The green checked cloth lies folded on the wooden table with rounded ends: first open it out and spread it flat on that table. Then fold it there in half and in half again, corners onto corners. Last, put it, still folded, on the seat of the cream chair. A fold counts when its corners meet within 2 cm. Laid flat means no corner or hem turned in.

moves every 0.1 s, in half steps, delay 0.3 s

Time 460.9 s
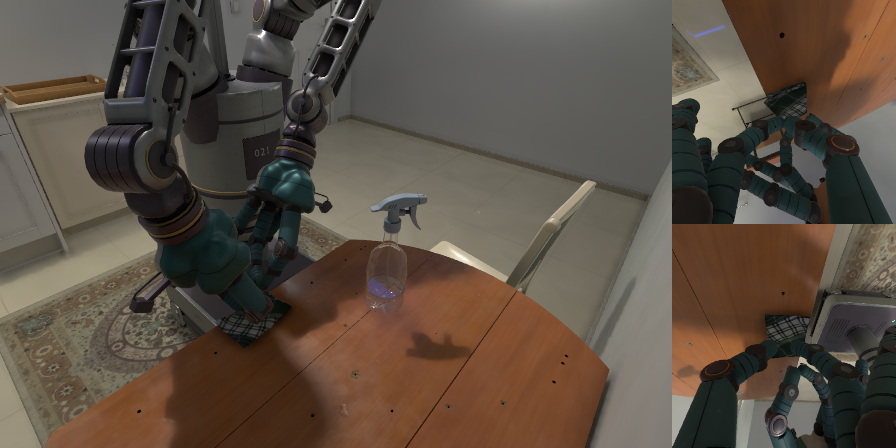C532 R455624378522594527421501562021t500474732i537662709m500524735r463664707e442469439 L460622400476578442559464428000t500514731i537355721m500489734r463355721e520475517

R500498503497490503500 L497500514497498494500t500503500i500496497m500498500r500497497
R501496504493478504500 L494500525496494487500t500515500i500489492m500485500r500489492
R507492507487450507500 L490500544495490477500t500522500i500483487m500476500r500483487
R510492513480422508500 L485500554493488470500t500521500i500485488m500478500r500485488
R512494519476402507500 L484502563492486466500
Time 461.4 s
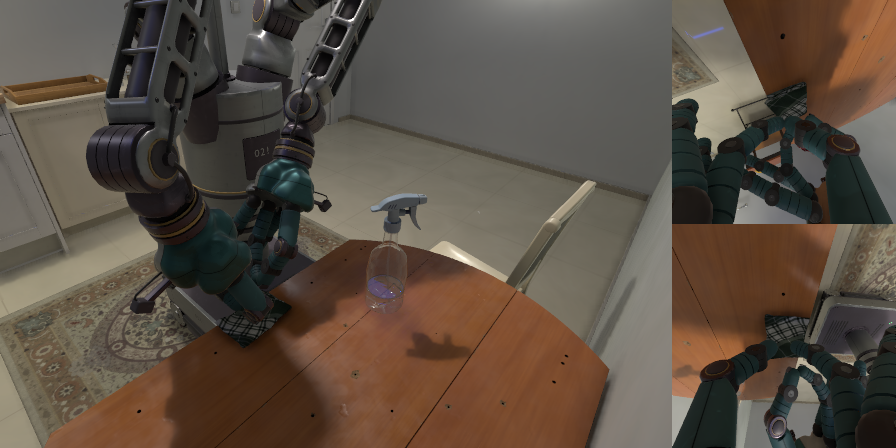C532 R455624378519595526417501556021t500474732i537662709m500524735r463664707e443469440 L460622402480578441559461429005t500518731i537351718m500486734r463351718e521476518

R515498524476394504500 L484504566492486463500t500506500
R515502524476394501500 L488508559489482463500
R515506524479396495500 L497516545488480464500
R512514524483408494500e502468528 L507522535489478466500
R511520523487422493500e514486526 L509524533491478467500t500499500m500501500
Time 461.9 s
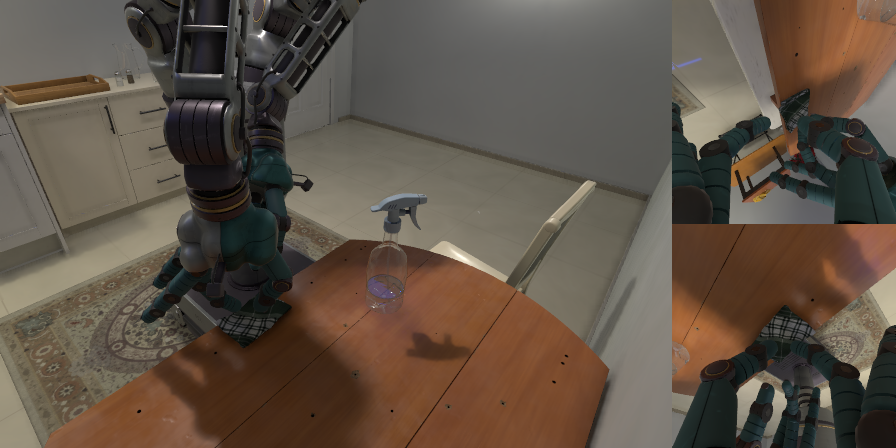C532 R457623382498599511405502469021t500474732i537662709m500524735r463664707e449461451 L458622417512574434552438441047t500539732i537336706m500464734r463336707e514476512

R510526519492446494500e524504519 L509520530491478470500
R504528513494468494500e521514507 L508520528490480473500
R500526506497488497500e517518500 L507514521492484477500
R499522504 L503512517493488482500
L504506510496492487500
